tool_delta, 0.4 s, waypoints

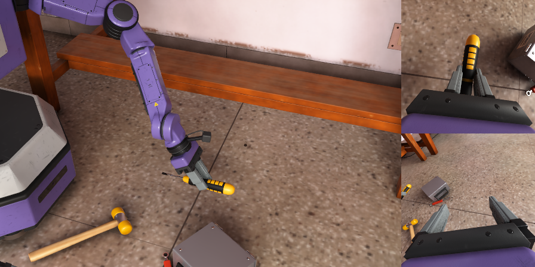R -285 732 423, 82 57 2, 1 1 -100, 94. L 16 945 959, 51 84 -19, -34 -1 -94, 29. Camera 1029, 0 62 78, 100 -1 0

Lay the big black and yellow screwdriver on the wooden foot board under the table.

R500500500 L529384444500501498490
